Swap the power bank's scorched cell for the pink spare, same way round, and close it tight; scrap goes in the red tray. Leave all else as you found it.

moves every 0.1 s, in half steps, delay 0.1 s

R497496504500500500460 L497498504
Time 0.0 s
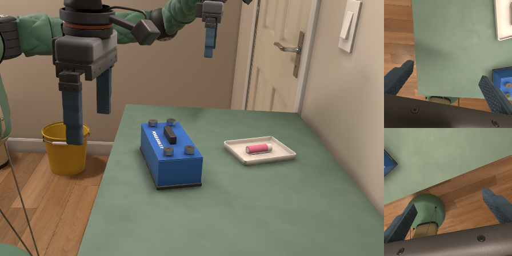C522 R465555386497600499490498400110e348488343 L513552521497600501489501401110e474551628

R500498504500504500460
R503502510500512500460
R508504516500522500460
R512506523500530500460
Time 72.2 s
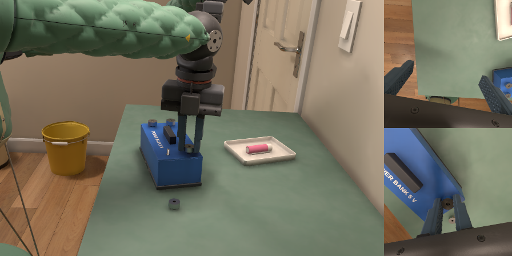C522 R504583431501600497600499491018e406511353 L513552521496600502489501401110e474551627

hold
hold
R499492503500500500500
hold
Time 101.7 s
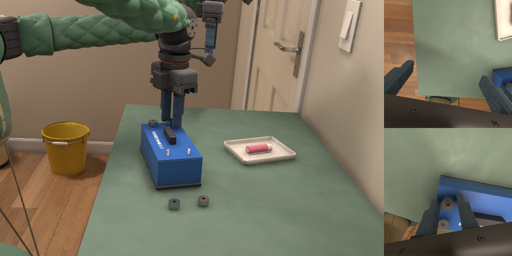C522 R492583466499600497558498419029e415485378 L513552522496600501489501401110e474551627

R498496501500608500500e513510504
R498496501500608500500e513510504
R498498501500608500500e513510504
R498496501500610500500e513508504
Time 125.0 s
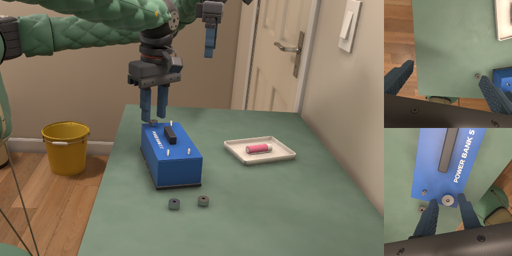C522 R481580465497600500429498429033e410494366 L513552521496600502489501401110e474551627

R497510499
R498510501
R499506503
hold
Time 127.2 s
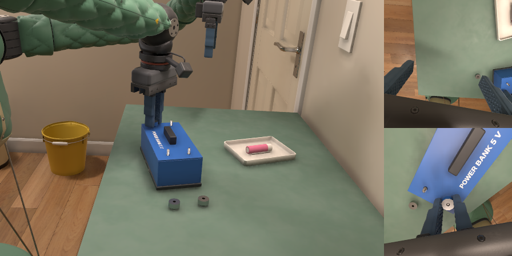C522 R481584464497600499461498408019e412499364 L513552522496600501489501401110e474551627

R498498501500398500500e520540490
R498498501500398500500e518540491
R498498501500398500500e519538493
R498498501500398500500e517536494
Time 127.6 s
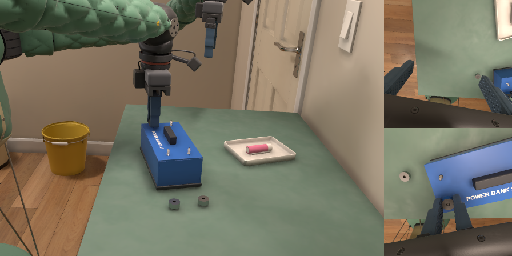C522 R482584463498600497536498407018e414506361 L513552522496600501489501401110e474551627

R498498501500400500500e513520500
R498498501500400500500e508500507
R498498501500404500500e509504504
R498498501500404500500e515520499
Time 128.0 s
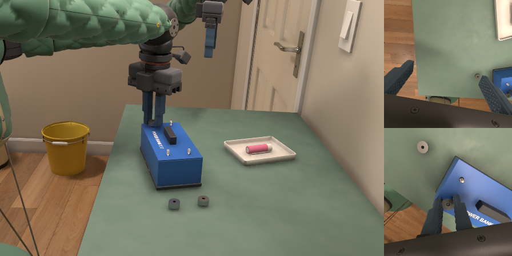C522 R483584463500600497591498458018e415509360 L513552521496600502489501401110e474551627

R498498501500402500500e510502506
R498498501500402500500e506496508
R498498501500402500500e511514504
R498498501500404500500e512514501
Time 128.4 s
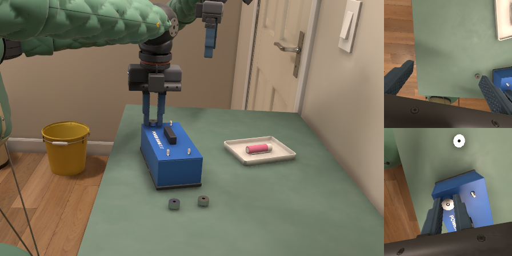C522 R485584464502600498596499529018e415509360 L513552521496600502489501401110e474551627

R499498503500402500500e508496507
R499498503500400500500e510504506
R499498503500400500500e513520500
R499498503502400499500e509502504
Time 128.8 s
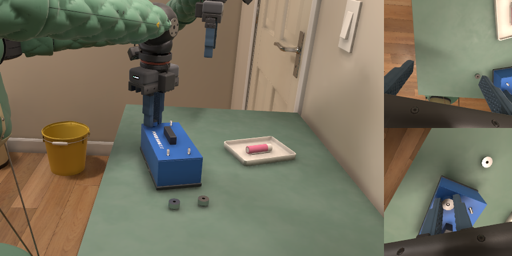C522 R485584465502600500552499585018e415510360 L513552521496600502489501401110e474551627

R499498503502402499500e508496507
R501498502501400497500e513516503
R501498502499404498500
R499498503500418500500e508502507
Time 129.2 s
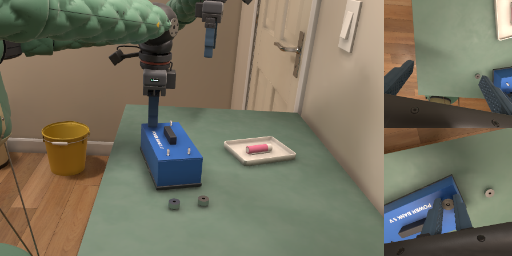C522 R484583467501600502471498596018e416511359 L513552521496600502489501401110e474551627

R499498503502440499500e505488511
R499498503502468499500
hold
hold
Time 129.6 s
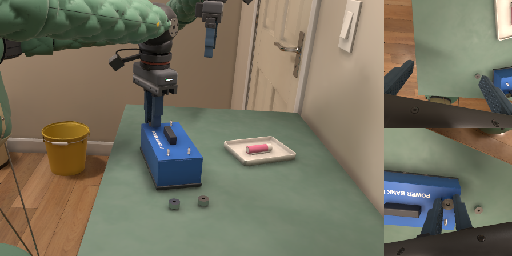C522 R483583467501600503439498579018e415509360 L513552521496600501489501401110e474550627

hold
R499498503500500500515
R499498503500500500511
hold
hold
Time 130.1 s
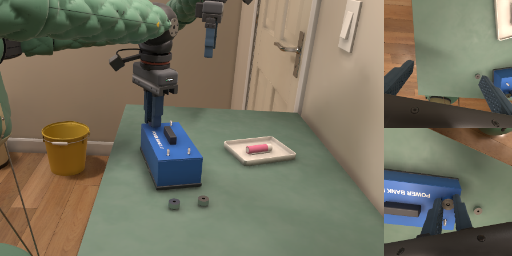C522 R483583467500600503438498579027e415509360 L513552521496600502489501401110e474550627

R499498503
hold
R498498501500504500500
R498496501500524500500
R498496501499546498500
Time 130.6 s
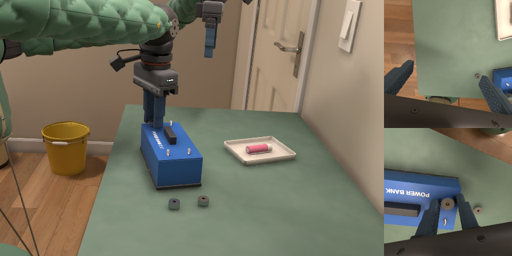C522 R484584467500600503439498579029e415509360 L513552521496600502489501401110e474550627

R496496502499572498500e504486512
R496496502500596500500e503482514
R497496504500606500500e503476519
R499496503500608500500e502472521
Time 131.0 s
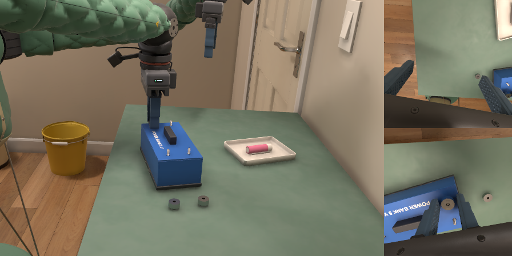C522 R484584467502600502486498599029e414505362 L513552522496600502489501401110e474551627

R498498501500608500500e502472521
R496498502500608500500e502470521
R496496502500606500500e503468523
R498496501500604500500e502468526
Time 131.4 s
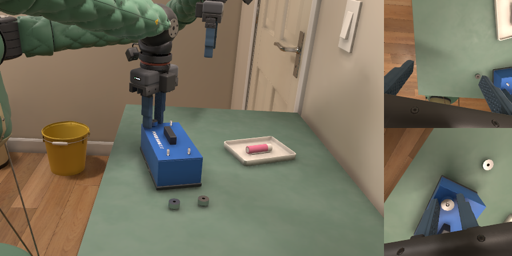C522 R485584465503600500569498572029e411495366 L513552521496600501489501401110e474551627

R498496501500608500500e501466529
R498496501500606500500e502466530
R498496501500608500500e502462535
R498496501498608501500e501460538
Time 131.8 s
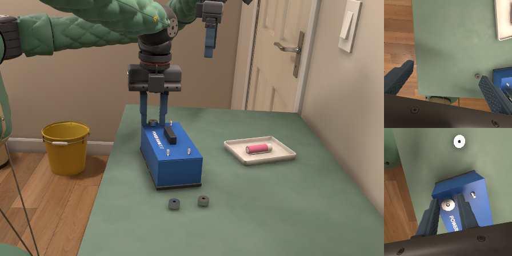C522 R484584464502600498599498511029e409488370 L513552522496600501489501401110e474551627

R498496501500606500500e502460539
R498496501500606500500e501464538
R498496501500606500500e506482526
R498498501500608500500e513500512
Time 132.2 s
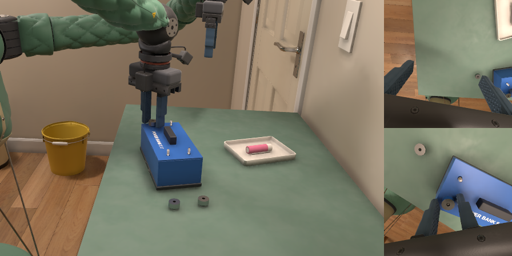C522 R482584463499600497570499429029e406477378 L513552522496600501489501401110e474551627

R497498499500610500500e513508504
R497498499500606500500e515508504
R498496501500606500500e515510504
R498496501500608500500e515510504
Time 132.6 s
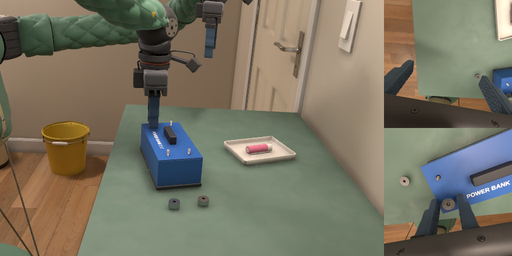C522 R481584464498600498507498400029e406477378 L513552522496600501489501401110e474551627

R498498501500606500500e515510504
R498498501500606500500e515508504
R498498501500608500500e515510504
R498498501500608500500e515510504
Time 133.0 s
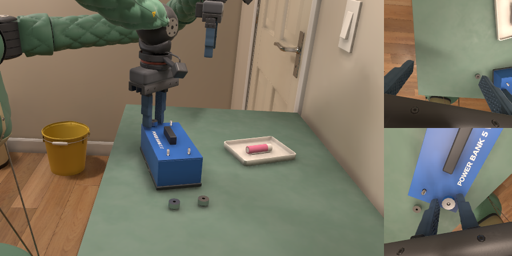C522 R481583465497600500433498426029e406477378 L513552522496600501489501401110e474551627

R498498501500606500500e515510504
R498498501500602500500e516512501
R498498501500584500500e520526490
R497496499500560500500e521538480
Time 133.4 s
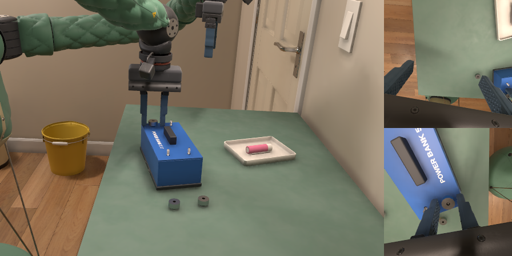C522 R482584467498600503400498504029e407479377 L513552522496600501489501401110e474551627

R497496499500532500500e520530486
Re517516498
R497498504499502498500
R497498504499500498480
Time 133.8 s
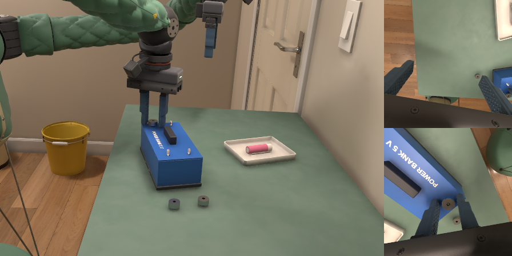C522 R482584467498600503403498525029e408481375 L513552521496600502489501401110e474550627

R498496501
hold
hold
hold
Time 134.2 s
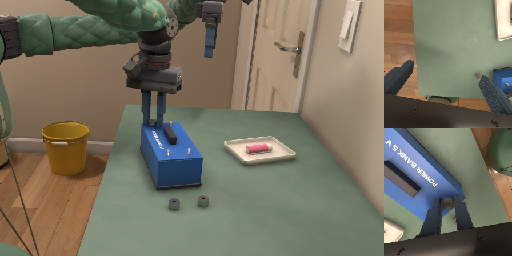C522 R482584467499600503403499525019e407481375 L513552522496600501489501401110e474551627

hold
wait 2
R498498501500478500500
R498498501500452500500
R498498501500424500500e523546479
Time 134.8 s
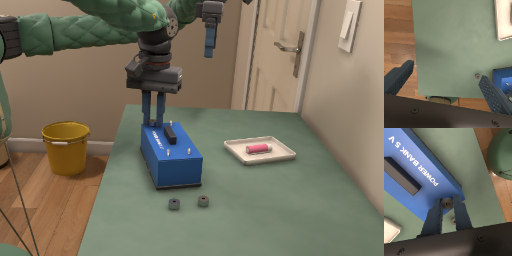C522 R482584467499600503401499514018e408482374 L513552522496600501489501401110e474551627

R497498499500404500500e525556474
R497496499500394500500e525554474
R498496501500392500500e525552478
R498496501500394500500e524550481
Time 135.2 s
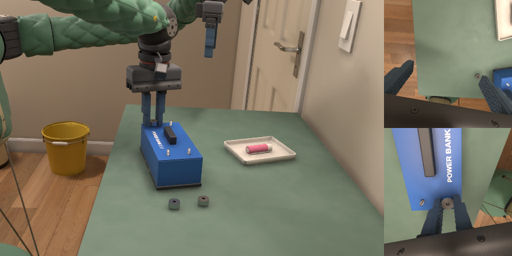C522 R480584466498600501416498446018e410490369 L513552522496600501489501401110e474551627

R498496501500392500500e523548484
R498496501500392500500e522546487
R499496503500392500500e521544489
R501496502500394500500e522542491
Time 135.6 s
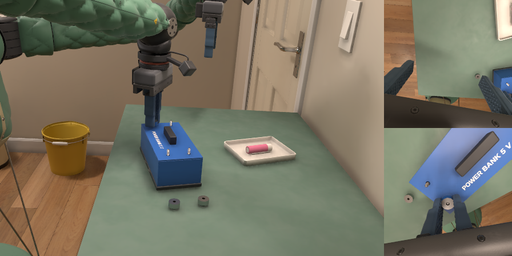C522 R481584464498600498491498400018e413501363 L513552521496600502489501401110e474551627

R501496502500394500500e522540491
R499496503500394500500e521540492
R499496503500394500500e520538495
R499496503500394500500e518538495
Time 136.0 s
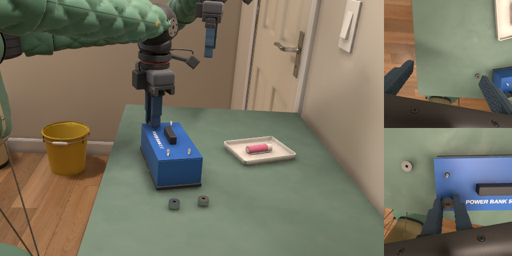C522 R482584463499600497557498418018e414507361 L513552521496600502489501401110e474550627

R499496503500394500500e519536497
R499496503500394500500e519536497
R499496503500394500500e519534497
R499496503500394500500e517532498
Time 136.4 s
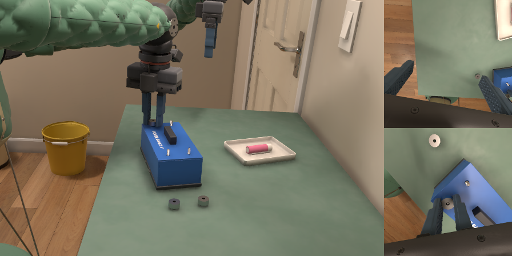C522 R484584463501600497599498485018e416513359 L513552521496600502489501401110e474551627

R499496503500398500500e511512504
R497496504500400500500e506496508
R497496504500398500500e510504506
R497496504500396500500e514522502
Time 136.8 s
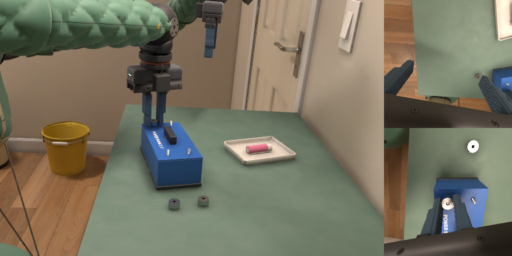C522 R485583464503600499582498558018e417515358 L513552521496600502489501401110e474551627

R497494504500398500500e509506504
R496494502500398500500e506494508
R495496503500396500500e511508504
R495496503500396500500e512516501
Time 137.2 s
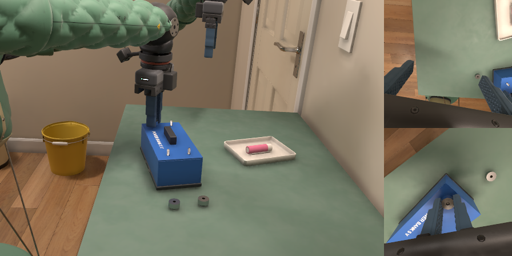C522 R485583466503600501518498598018e417515358 L513552521496600502489501401110e474551627

R496496502500396500500e506498508
R496496502500410500500e502480513
R496496502500432500500e499466516
R496496500500458500500e501470515
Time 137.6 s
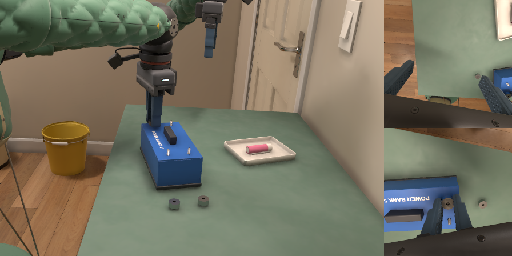C522 R484583467501600503445498584018e416511359 L513552521496600501489501401110e474550627

R496496500498482501500
hold
hold
R498496501500502500515
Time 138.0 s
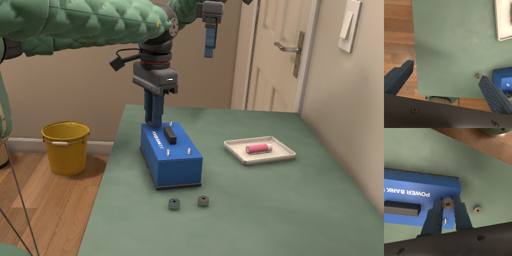C522 R483583467501600503438498579018e415509360 L513552522496600501489501401110e474550627

R497496499500502500511
hold
hold
hold
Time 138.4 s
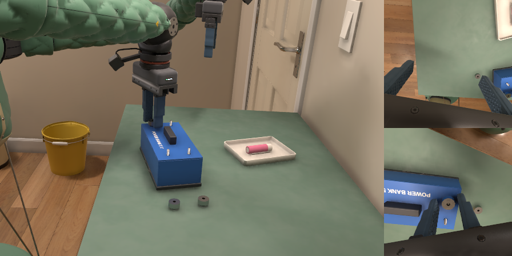C522 R483583467501600503439498579029e415509360 L513552521496600502489501401110e474550627

hold
hold
R496496502500514500500
R496496502500536500500
R499496503500562500500
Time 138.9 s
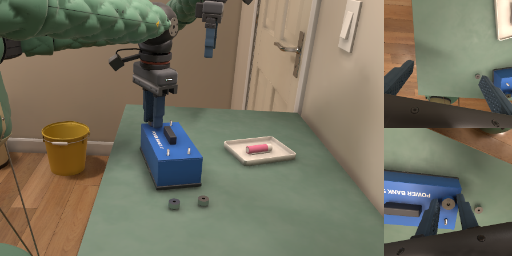C522 R483583467501600503442498582029e415508360 L513552521496600502489501401110e474550627

R499496503500588500500e504482516
R499496503500604500500e504480516
R498498501500604500500e503476519
R498496501500606500500e504470521
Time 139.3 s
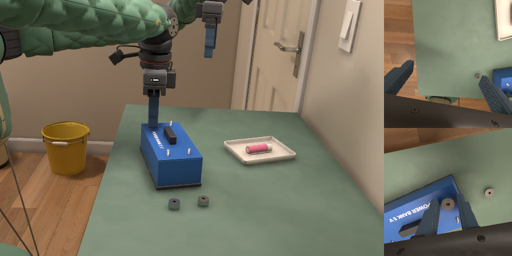C522 R485583466502600502499498600029e413503362 L513552522496600502489501401110e474551627

R498496501500606500500e503470523
R499498503500606500500e504468525
R499498503500606500500e503470528
R498496501498606501500e501468529
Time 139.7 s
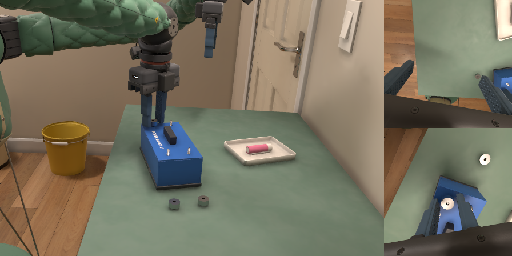C522 R485583465503600500578498563029e411493367 L513552521496600502489501401110e474551627

R498498501498606501500e501466529
R498496501500604500500
R498496501499608498500
R496496502500608500500
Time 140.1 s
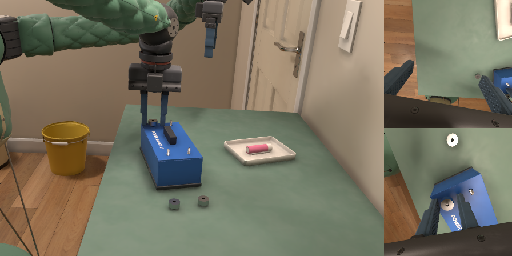C522 R484583463501600498600499498029e409486371 L513552521496600501489501401110e474551627

R496496502500606500500
R498496501500606500500e506480526
R498496501500606500500e513502509
R499498498500608500500e515510504
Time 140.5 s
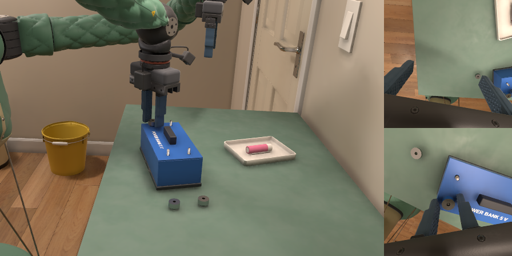C522 R482583463499600497568498427029e406477378 L513552522496600501489501401110e474551627

R499498498500608500500e515508504
R498498501500608500500e515508504
R496498502500608500500e515510504
R496498502500606500500e515510504
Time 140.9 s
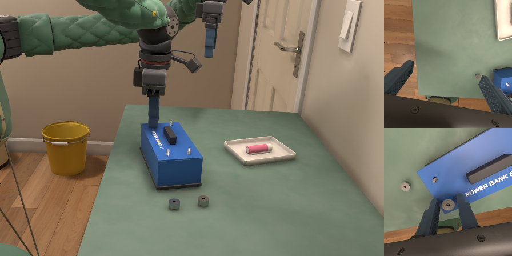C522 R481583464497600499484498401029e406477378 L513552521496600501489501401110e474551627

R498496501500606500500e515510504
R498496501500608500500e515510504
R498498501500606500500e515510504
R498498501500606500500e515510504
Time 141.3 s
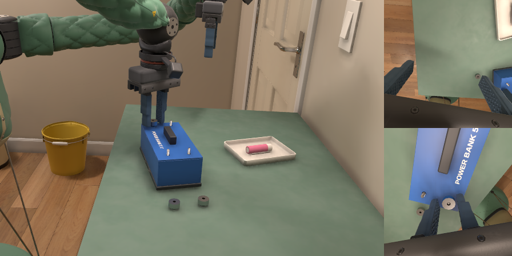C522 R481583466497600501418498443029e406477378 L513552522496600501489501401110e474551627

R498498501500606500500e515510504
R498498501500594500500e517518494
R498496501499572498500e521534483
R497496499499544498500e521534483
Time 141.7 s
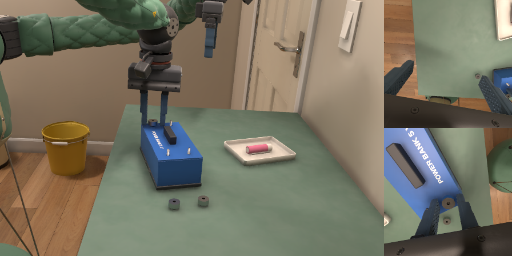C522 R482583467498600503400498505029e406478377 L513552522496600501489501401110e474551627

R497498499500518500500e516522492
Re516512501
R497498504500500500480
hold
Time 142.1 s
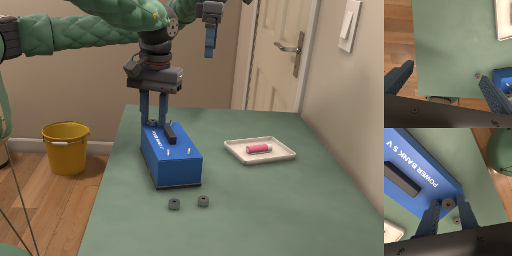C522 R482583467499600503403498525029e407482375 L513552521496600502489501401110e474551627

R498496501
hold
hold
hold
R498496501500478500500
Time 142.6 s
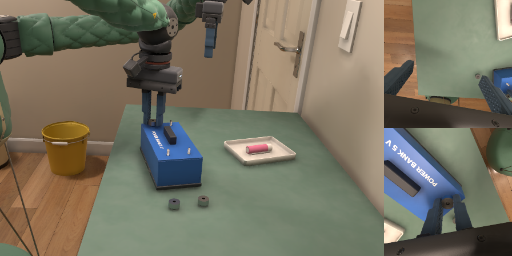C522 R482583468499600503403498525018e407481375 L513552522496600501489501401110e474551627

R498496501500452500500
R498496501500424500500e521544480
R500496500500404500500e525552474
R500496500500394500500e525554474
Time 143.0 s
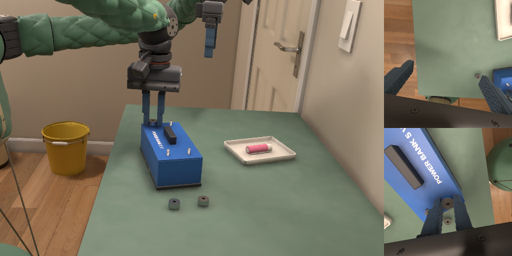C522 R481583467498600502400498492018e409485372 L513552522496600501489501401110e474551627

R500496500500394500500e525550478
R500496500500394500500e521548480
R500496500500394500500e521546485
R498496501500394500500e521546485
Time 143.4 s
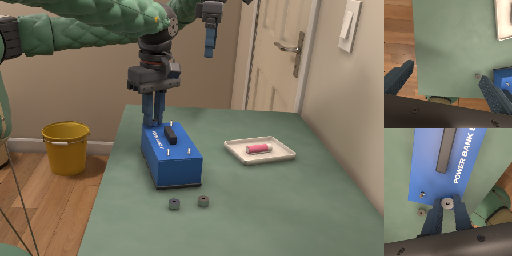C522 R480583466497600500436498423018e411495366 L513552522496600501489501401110e474551627

R500496500500392500500e521544487
R498496501500394500500e519542488
R498496501500394500500e520542490
R498496501500394500500e520538490
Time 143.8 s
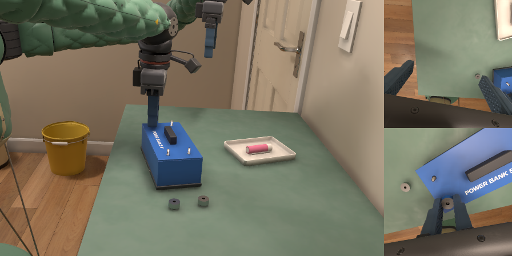C522 R481583464498600498511498401018e413503363 L513552521496600502489501401110e474551627

R498496501500392500500e519538493
R498496501500394500500e517538494
R499496503500392500500e518538495
R499496503500394500500e518534495
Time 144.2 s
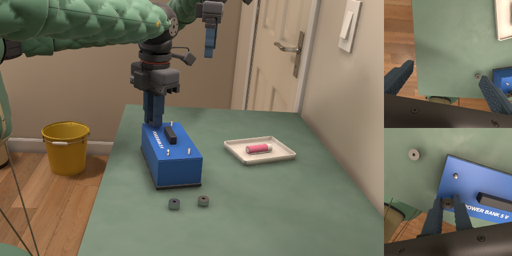C522 R483583463500600497579498439018e415510360 L513552521496600502489501401110e474551627

R497496504500392500500e519534497
R497496504500396500500e517532498
R497496504500398500500e511514504
R496496504500398500500e506496508
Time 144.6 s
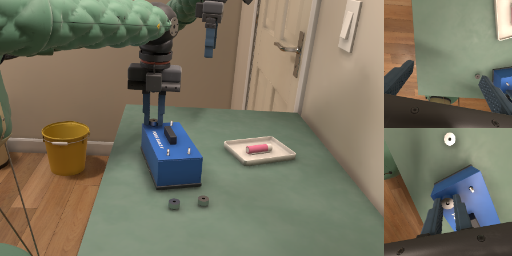C522 R485583463502600498599498513018e417516358 L513552521496600502489501401110e474551627

R495496503500400500500e509504504
R495496503500400500500e514520502
R495496503501398502500e508500507
R495496503501396502500
